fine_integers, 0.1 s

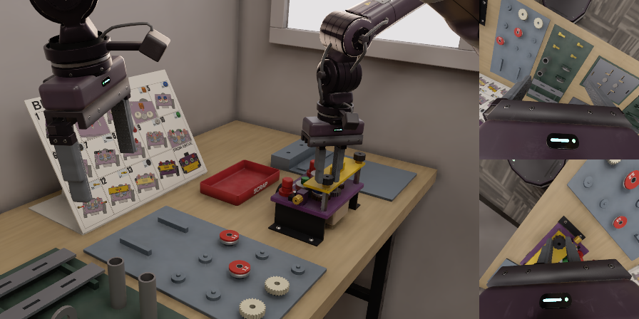R 442 -206 141, 0 0 -100, 67 74 0, 24. L 523 286 304, -4 -14 -99, -36 93 -11, 110. Base. Camera 85 652 541, 51 -77 -38, -82 -57 3
44204,-20613,14055,11306,29295,17,2440,52326,28602,30388,5621,-30185,1983,11000,0,0,0

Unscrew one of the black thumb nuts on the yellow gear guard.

44147,-20471,14197,14673,27768,4,3440,52314,28617,30377,5622,-30186,1976,11000,2,4,2
